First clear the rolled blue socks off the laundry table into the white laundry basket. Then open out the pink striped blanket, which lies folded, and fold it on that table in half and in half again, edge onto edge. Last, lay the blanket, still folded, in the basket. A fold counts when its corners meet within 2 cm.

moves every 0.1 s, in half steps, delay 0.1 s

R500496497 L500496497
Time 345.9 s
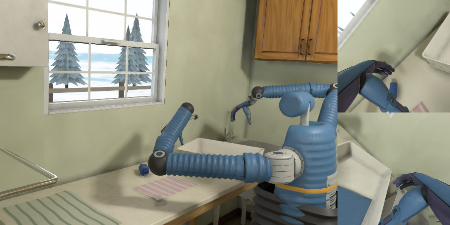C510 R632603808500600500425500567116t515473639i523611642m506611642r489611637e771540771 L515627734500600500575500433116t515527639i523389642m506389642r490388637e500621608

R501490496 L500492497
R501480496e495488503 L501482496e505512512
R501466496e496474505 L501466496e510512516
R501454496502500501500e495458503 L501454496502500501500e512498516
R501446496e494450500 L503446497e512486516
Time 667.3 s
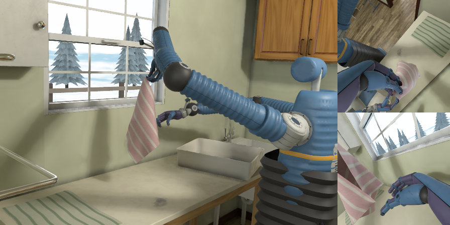C510 R499596718467538413407501536041t515514645i523569642m506569642r489569638e656569795 L477529681456576547447435555000t514466644i524456643m506453643r489458637e515519564

R468524485492470503500e438662446 L515496486499520502500
R466522487492470503500e432636435 L516496485500522500500
R469518487493472502500 L515496486500522500500
R478514492496478502500 L513496488500520500500
R487508494497486503500 L515494492500516500500
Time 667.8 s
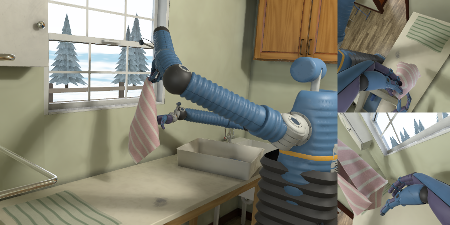C510 R491602715490532406401501511041t515514645i523569642m506569642r489569638e643601783 L479530679464576554459435564000t514466644i524456643m506453643r489458637e515521560

L514494493500514500500e500502494
L512496495500514500500
L511496494500512500500
L508496494500508500500
L505496497500504500500
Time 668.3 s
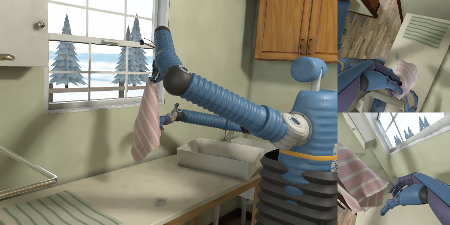C510 R491603714493531405400500507041t515514645i523569642m506569642r489569638e639605779 L482530677471576558467435569000t514466644i524456643m506453643r489458637e515522557

hold
hold
R504496498
hold
hold
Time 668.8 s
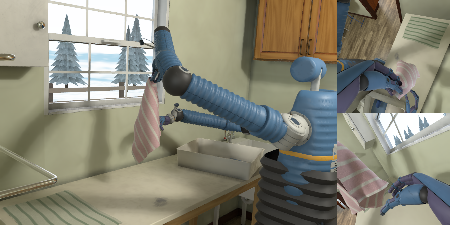C510 R490603714493531405400500507041t515514645i523569642m506569642r489569638e639605779 L482530677472576558467435569000t514466644i524456643m506453643r489458637e515522557

hold
hold
hold
hold
hold
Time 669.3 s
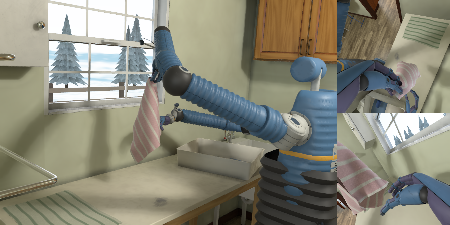C510 R490603714493531405400500507041t515514645i523569642m506569642r489569638e639605779 L482530677472576558467435569000t514466644i524456643m506453643r489458637e515522557

hold
hold
hold
hold
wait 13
R510500479494498500500t500502500i500498500m500497500r500497500
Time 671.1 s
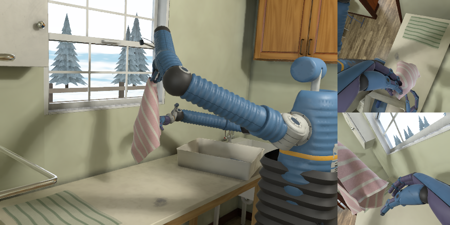C510 R490603714493531405400500507041t515514645i523569642m506569642r489569638e639605779 L482530677472576558467435569000t514466644i524456643m506453643r489458637e515522557

R515504458486498501500t500504500i500495500m500495500r500494500
R519506445483498501500m500495500
R521504442483498501500t500504500i500496500e500542484
R520504440483498501500t500501500i500499500e502542483
R519506442483498501500t500505500i499497499m500498499e500546479
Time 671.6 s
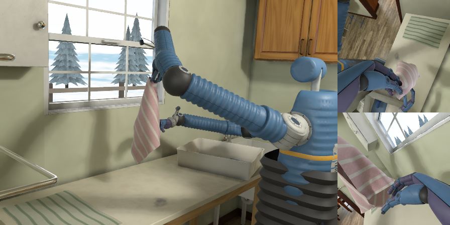C510 R493604704494521402400500506032t515517645i523564642m506564642r489564638e640612777 L482530677472576558467435569000t514466644i524456643m506453643r489458637e515522557

R513502451487500502500t500502500i500499500m500499500
R509500463493500502500t500503500i500498500
R508496470t500499500i500501501
R504496471
R504494471
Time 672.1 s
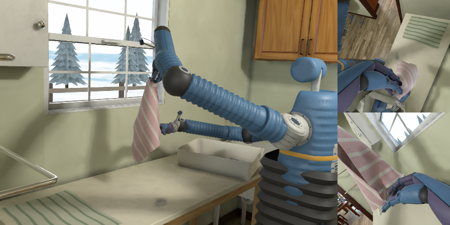C510 R496605691495512401400500505027t515521645i523562642m506563642r489564638e640619774 L482530677472576558467435569000t514466644i524456643m506453643r489458637e515522557

R502494470
R502494470
R502496473
R503496481
hold
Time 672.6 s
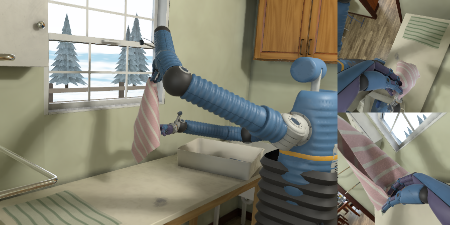C510 R496605684495512401400500505028t515520645i523563642m506563642r489564638e638618773 L482530677472576558467435569000t514466644i524456643m506453643r489458637e515522557

hold
hold
R504494501
hold
hold
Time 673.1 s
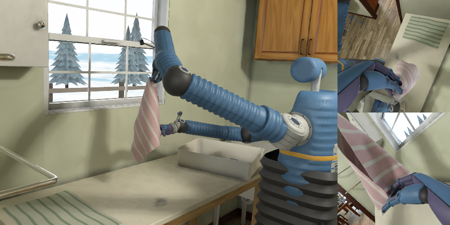C510 R496605683495512401400500505028t515520645i523563642m506563642r489564638e637618773 L482530677472576558467436569000t514466644i524456643m506453643r489458637e515522557

hold
hold
hold
hold
hold
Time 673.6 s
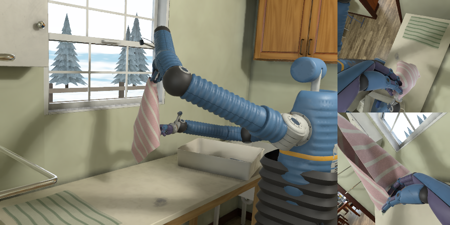C510 R496605683495512401400500505028t515520645i523563642m506563642r489564638e637618773 L482530677472576558467435569000t514466644i524456643m506453643r489458637e515522557

hold
hold
hold
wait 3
R503494497t500503500i500496500m500497500r500496500
R502492494t500504500i500495500m500495500r500495500
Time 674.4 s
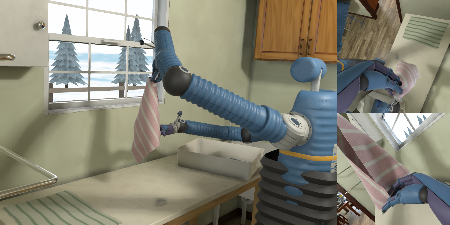C510 R496605683495512401400500505028t515520645i523563642m506563642r489563638e637618773 L482530677472576558467435569000t514466644i524456643m506453643r489458637e515522557

Ri500494500m500495500r500494500
Rt500504500i500494500m500495500r500494500
Rt500504500i500495500m500495500r500494500
Ri500494500m500495500r500494500
Rt500504499i500494499m500495500r500494500
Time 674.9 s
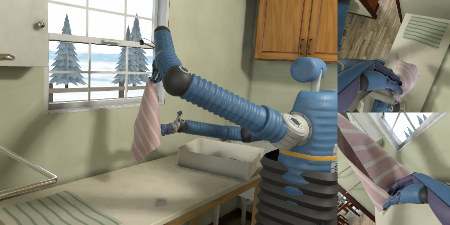C510 R495604682495512401400500505014t515526645i523554643m506555642r489554638e637618773 L482530677472576558467435569000t514466644i524456643m506453643r489458637e515522557

Ri500494499m500495500r500494500
Rt500504499i500495500m500495500r500494500
Rt500505499i500496500m500495500r500494500
Rt499505499i500495500m500495500r500494500
Rt499501500i500494500m500494500
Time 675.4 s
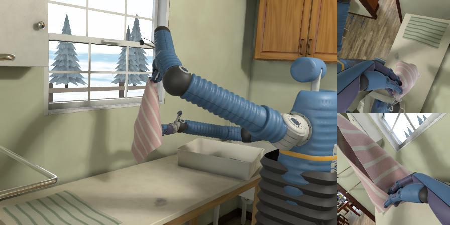C510 R495604682495512401400500505002t515531644i523548643m506548643r489545638e637618773 L482530677472576558467435569000t514466644i524456643m506453643r489458637e515522557

Rt499500500i499498499m500493499
Rt500505500i498495498m500497498
Rt500512499i498494496m499498497
Rt501516499i498491496m499497497
hold
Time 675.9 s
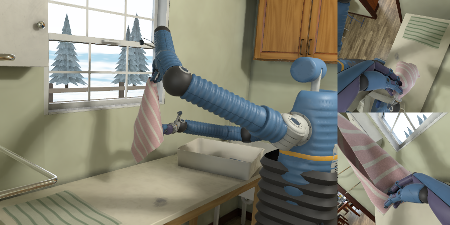C510 R495604682495512401400500505001t515531644i524547643m506547643r489541638e637618773 L482530677472576558467435569000t514466644i524456643m506453643r489458637e515522557

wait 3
R506494502503502500500 L504496498498490499500
R509492505506502500500 L503498497497480497500
R509490508507504498500e501468514 L503498497497474497500
R509492508507504498500e500464516 L503500497497474497500
R509488508508504499500e500468513 L504498495495474496500
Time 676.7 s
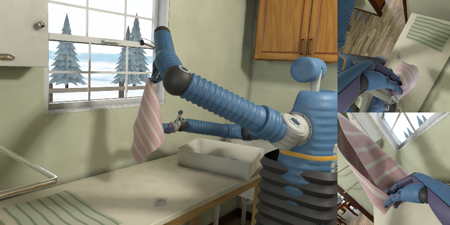C510 R496604683493515401400500507000t515532644i524547643m506547643r489541638e638614775 L481530676467578553458437566000t514466644i524456643m506453643r489458637e515522558

R509494505508504499500e499474510 L504500495497472495500
R508490507508504499500 L503498497497472495500e501492511
R509492508508504499500 L501500498495472496500e508480509
R509490508508504499500 L501500498495470496500e512470508
R510490506510504498500 L503498497495470496500
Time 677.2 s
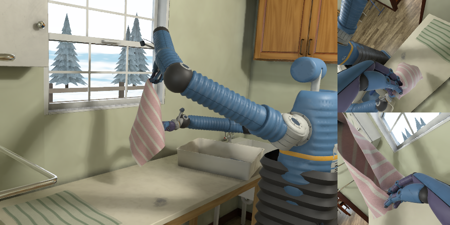C510 R497603685490523403401500511000t515532644i524547643m506547643r489541638e640604780 L480531674458581541440441555000t514466644i524456643m506453643r489458637e516518560

R510488506511504499500 L503498497497470495500
R509490508511504499500 L503500497497468495500e501494514
R508492507510504498500 L500502497495468496500
R509490508508504499500 L501500496495468496500
R509488508510504501500 L500500497497468495500
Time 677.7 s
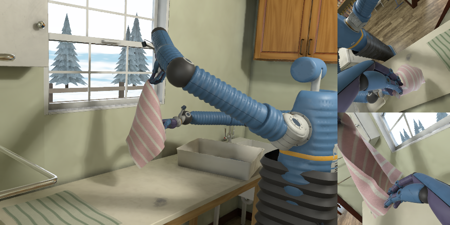C510 R499602687487531406401501514000t515532644i524547643m506547643r489541638e641592784 L480532673452584525425446537000t514466644i524457643m506453643r489458637e518514562

R511490509511504499500 L500500497497468495500
R513486506513504498500 L501504496498466493500e499498510
R515488507514506496500 L499506492499466492500
R516486509517506496500 L496508489502466491500
R518486510517506496500 L496510489504466490500
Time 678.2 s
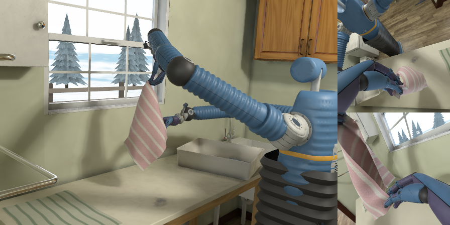C510 R500601689483541410402501519000t515532644i524547643m506547643r489541638e643576787 L478534671453588508413452514000t514466644i524457643m506453643r489458637e518513563

R516486509517506496500 L498510487502466489500
R516486509517508496500 L496510489502466489500e497510495
R518484507517508496500 L496510489504466490500e498508493
R518484510517506496500e500396476 L496510489504466490500e497510492
R519486509518506494500e498400469 L499510489502464489500e495514493
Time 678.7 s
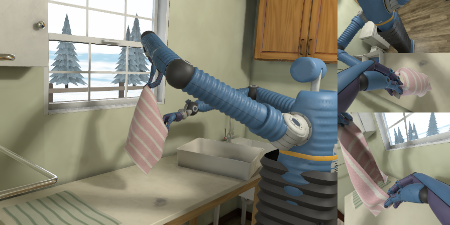C510 R504599692479554418403501525000t515532644i524547643m506547643r489541638e645548786 L477538667461592497409461484000t514466644i524457643m506453643r489458637e517516561

R518484510518508494500e497400463 L496510489502464489500e494514492
R518488507517506496500e494400455 L495512488505464488500e495516488
R516486509517506496500e495400448 L495510488505464488500e496514486
R516486509518508494500e495412448 L496510486502464489500
R519486509518508494500e497430455 L495512488504466490500
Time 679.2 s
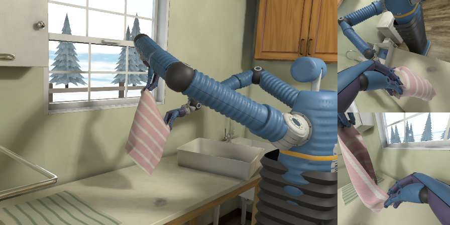C510 R507597696477566428405501531000t515532644i524547643m506547643r489541638e646518775 L475543663474596488416471454000t514466644i524457643m506453643r489458637e517519556

R520488507518508494500e499458470 L496516486507466492500e493532478
R519490506517508493500e501486490 L498522487507464495500
R519492503517508493500e500498497 L499524486507464495500
R517488504517508493500e498492493 L499520486508464497500
R517488502517508493500 L499524483508464497500
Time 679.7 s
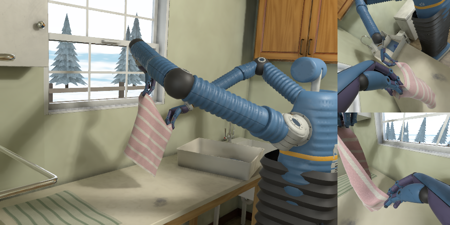C510 R510596698477576440407501537000t515532644i524547643m506547643r489541638e649505769 L474548660484598486431478430000t514466644i524457643m506453643r489458637e516524548

R517488502515508492500 L499524483508464497500
R517490502515508492500e493478478 L499524483508466497500
R516490503517508493500e492488485 L497524482508466497500
R516492503517508493500e492494488 L497522485507464498500
R516490506515508492500e492494488 L498522487507464498500
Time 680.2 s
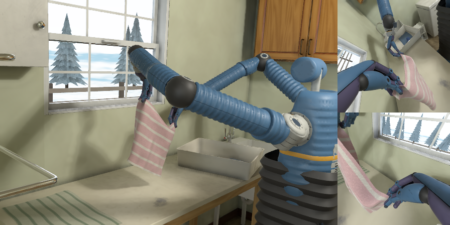C510 R514594700478586454411501545000t515532644i524547643m506547643r489541638e650499765 L473556655492599489460487409000t514466644i524457643m506453643r489458637e518531537

R517490504515508492500e489496488 L499522486508466497500
R516488503514508493500e489494488 L500522484508466497500
R514490502514508493500e486496488 L499522483507466498500
R514490502515508492500e486500488 L500524484507466498500
R514492502514506493500e485502490 L500526487504468498500
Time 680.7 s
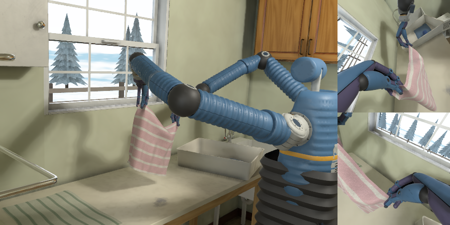C510 R518592702481593468414500552000t515532644i524547643m506547643r489541638e650496763 L472563651498600494490493401000t514466644i524457643m506453643r489458637e521537526

R513494500512506492500e484506491 L500528487503468500500
R511492502511506491500e481506491 L501526490502468501500
R511494502509506492500e481506491 L502528489503468503500
R510492501511506494500e482498484 L504526490503468503500
R511492499511506494500 L505526488502470501500
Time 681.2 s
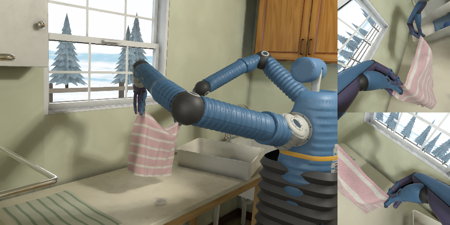C510 R520591703486597479418501557000t515532644i524547643m506547643r489541638e648496761 L471571648500600496520497402000t514466644i524457643m506453643r489458637e524542519

R511492499509506492500e480498480 L503526487502470501500
R510492501509506492500e479506487 L502526489502470501500
R510494501509506492500e478512492 L501524490502470501500
R510494501509506492500e478512492 L502522491502472501500
R510494501511506494500e478504486 L502524491502472501500
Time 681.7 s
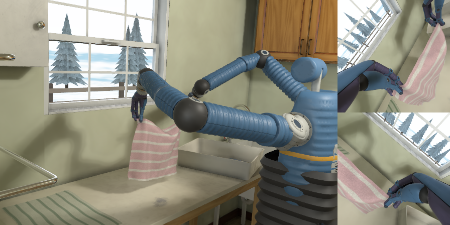C510 R522591703491599487421501561000t515532644i524547643m506547643r489541638e646495758 L471579645500600498544498410000t514466644i524457643m506453643r489458637e526547514

R510494501510506495500e480496480 L504524490502474501500
R510492501508506494500e481490476 L502522489502474501500
R510494501508504494500 L504522490502474501500
R510492501508504494500 L502520491502474501500
R507494501508504494500 L504520493502476501500
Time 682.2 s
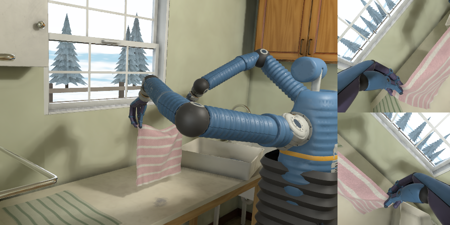C510 R525590704497600496424500565000t515532644i524547643m506547643r489541638e644493754 L470586643500600500567500426000t515466644i524457643m506453643r489458637e527550511

L504510495
R506496500 L504502498499496502500
hold
L504494501
L503494500500500500500
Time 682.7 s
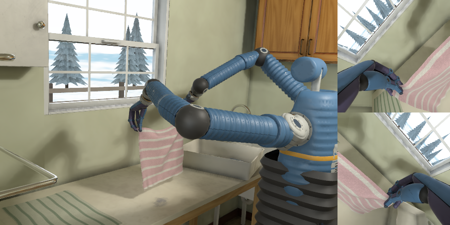C510 R525589704500600500425500566000t515532644i524547643m506547643r489541638e643492752 L470590642499600500575501433000t515466644i524457643m506453643r489458637e528552510

hold
R503498500
hold
hold
hold
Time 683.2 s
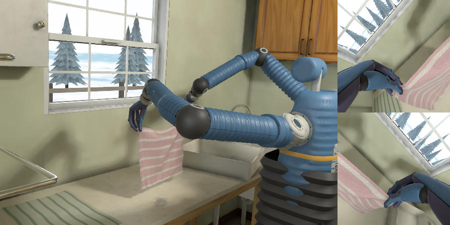C510 R525590704500600500425500566000t515532644i524547643m506547643r489541638e642492752 L470590642499600500575501433000t515466644i524457643m506453643r489458637e528552510

R520502489 L517502486
R536510473 L531510471
R546514463e496492483 L541514459
R548516460e494490482 L544514456
R548518460e493492483 L542516454500500497500
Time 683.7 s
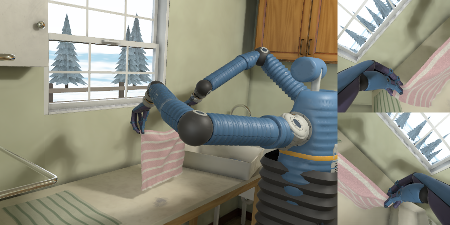C510 R531592699500600500425500566000t515532644i524547643m506547643r489541638e643490751 L475592637499600500575501433000t515466644i524457643m506453643r489458637e531557505

R547518464 L541516459
R543526469 L537524463
R534530476 L529530472
R506536500 L503534497
R479538521e464548517 L476538522
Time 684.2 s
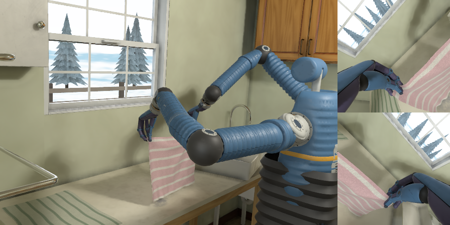C510 R542599690500600500425500567000t515532644i524547643m506547643r489541638e643489749 L484599626500600500575500433000t515466644i524457643m506453643r489458637e538570495

R464540535e460570534 L463538537
R459538541 L460538540
R459536541 L460534540
R459536538e466564521 L459536538
R459538538e467580532 L459538538e468484543
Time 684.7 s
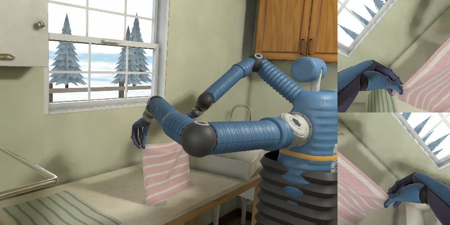C510 R532610699501600500425501566000t515532644i524547643m506547643r489541638e636502756 L475610634501600500574499433000t515466644i524457643m506453643r489458637e532563502

R459542541e469572523 L457540540e465492546
R456542544 L458540543e465494549
R458542543 L458540543e467486551
R459540541e473578522 L456540541
R459542541e473588525 L457540540
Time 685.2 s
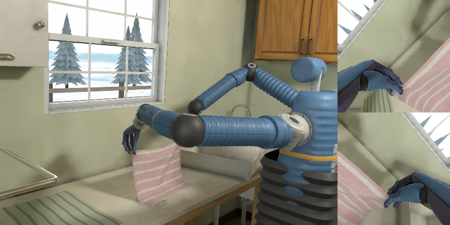C510 R520621709501600500425501566000t515532644i524547643m506547643r489541638e630517761 L463621645501600500574499433000t515466644i524457643m506453643r489458637e524559514

R459546541 L459542541
R457542540 L460542540
R460544537 L460544537
R462546538e471548491 L461546535
R463548537 L462548538e472498563
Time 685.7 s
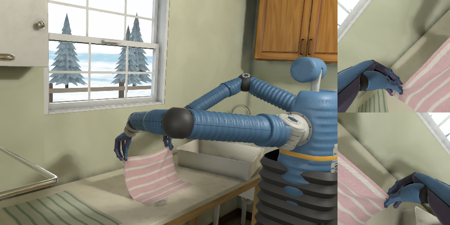C510 R508634720501600500425501566000t515532644i524547643m506547643r489541638e625534765 L451634656501600500574499433000t515466644i524457643m506453643r489458637e516557528

R463548537e474572499 L463548540e472500563
R463550537e476592506 L464548538e473506564
R463552540 L463548537e475510566
R467550535 L466548534
R468544531 L468546531
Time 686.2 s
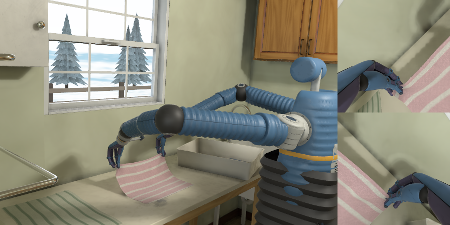C510 R497648730501600499425501567000t515532644i524547643m506547643r489541638e621550766 L440648666501600500574499433000t515466644i524457643m506453643r489458637e509557544

R471542528 L471542528
R471542528 L471542528
R474544527 L474542527
R474542527e476546476 L475542529e486524559
R476538524e474544475 L476536524e487520558
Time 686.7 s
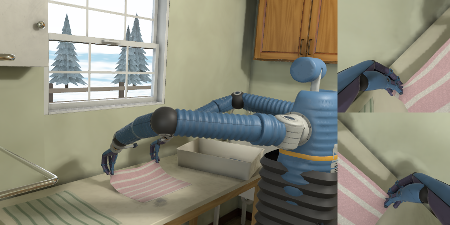C510 R488661738501600500425501566000t515532644i524547643m506547643r489541638e616562763 L431661673501600500574499433000t515466644i524457643m506453643r489458637e505562557

R480532520e478542476 L480532520
R487530515e480538477 L486526517
R490526515 L490526512
R490522512 L490520512
R492526509 L492526509
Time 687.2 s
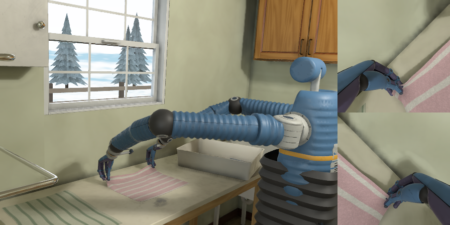C510 R483670743500600500425501567000t515532644i524547643m506547643r489541638e612569759 L425670679501600500574499433000t515466644i524457643m506453643r489458637e503565567

R495514506 L498516506
hold
hold
R506496500
hold
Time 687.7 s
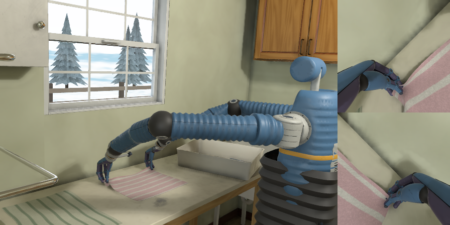C510 R481674744500600500425500566000t515532644i524547643m506547643r489541638e611573758 L424674680501600500575500433000t515466644i524457643m506453643r489458637e502568570

hold
hold
R511478496 L511478496
R519460493 L519460490
R526450488e506470508 L523448486
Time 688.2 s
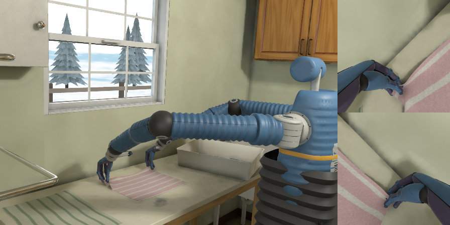C510 R482672744500600500425500567000t515532644i524547643m506547643r489541638e612572759 L424672680501600500575499433000t515466644i524457643m506453643r489458637e502567569

R530452484 L527448481
R534448479 L534450476e508480467
R536446473 L536446470e509476463
R540448469 L540446469
R543448469 L540448466
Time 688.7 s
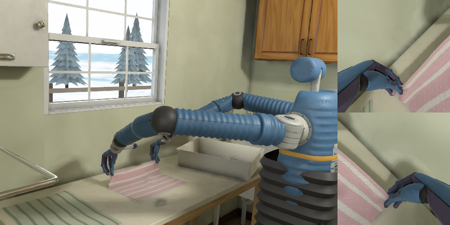C510 R490660738500600500425500566000t515532644i524547643m506547643r489541638e617561764 L432659674500600500575500433000t515466644i524457643m506453643r489458637e505561558

R543450466e509466505 L543450466
R543452463e507464501 L544452464e517512441
R544456461e507468501 L547456461
R548464460e509474502 L548464457
R549468458 L549468458
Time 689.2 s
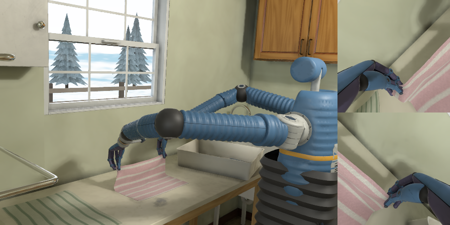C510 R501648729500600500425500567000t515532644i524547643m506547643r489541638e622550767 L443648664500600500575500433000t515466644i524457643m506453643r489458637e510560541

R552478458 L552478458
R551494457 L551492459
R548506460e495500496 L547504461
R543516463e491502492 L541514464
R537520469e489506491 L539520467
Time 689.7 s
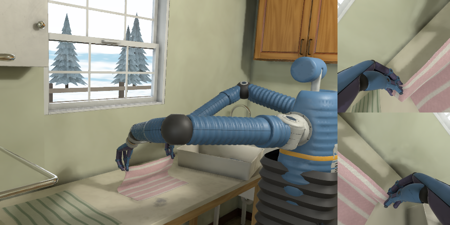C510 R513646718500600500425500567000t515532644i524547643m506547643r489541638e625545770 L455646653500600500575500433000t515466644i524457643m506453643r489458637e516562526

R534524473 L535524472
R529524475 L531524477
R525522480 L525520480
R523520483 L523518483
R515510489 L515510489
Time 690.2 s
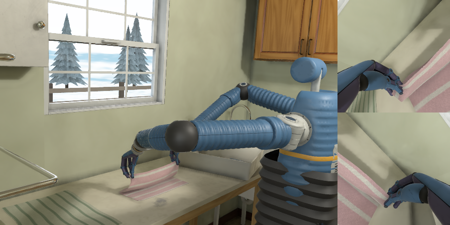C510 R521653711500600500425500566000t515532644i524547643m506547643r489541638e625547769 L463653646500600500574500433000t515466644i524457643m506453643r489458637e520566519

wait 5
L503496500
hold
hold
R514512493 L514512493
R525530487e493538502 L523528486
